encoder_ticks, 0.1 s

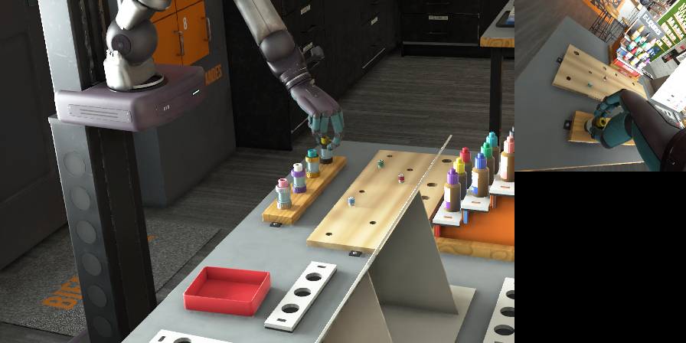R joints -9 33 8 123 -112 24 137, 493 82 64, 0 0 -100, 97 -26 0, 20, tips 18 29 124, 23 62 124, 6 65 124, -10 41 57, -22 41 51. Torso joints 680. Base. Camera 1265 -1505 733, -48 79 -38, 87 49 -8
1941,2420,2143,3449,776,2321,3606,20,18,29,124,23,62,124,6,65,124,-10,41,57,-22,41,51,680,0,0,2048

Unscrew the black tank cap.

2198,2436,2312,3464,337,2220,3641,4,14,47,118,23,59,123,6,58,122,-10,42,56,-21,41,51,680,0,0,2048
